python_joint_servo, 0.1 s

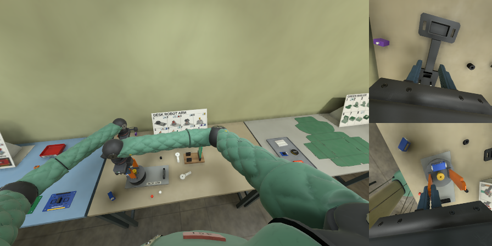R joints 58 4 -88 106 -121 98 12, 500 254 177, 0 0 -100, 100 -6 0, 5. L joints 41 43 -56 87 56 -85 125, 795 338 53, 0 0 -100, -100 -1 0, 42. Torso joints 930. Base. Camera 148 -5 843, 72 -10 -69, -14 -99 0
right.servo_j([1.016, 0.077, -1.536, 1.842, -2.118, 1.703, 0.209])
right.gripper.move(0.005)
left.servo_j([0.717, 0.757, -0.972, 1.525, 0.984, -1.477, 2.183])
left.gripper.move(0.042)
torso.move(0.930)
base.move(0.000, 0.000, 0.000)

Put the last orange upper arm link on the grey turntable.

right.servo_j([1.010, 0.077, -1.542, 1.837, -2.124, 1.696, 0.207])
right.gripper.move(0.000)
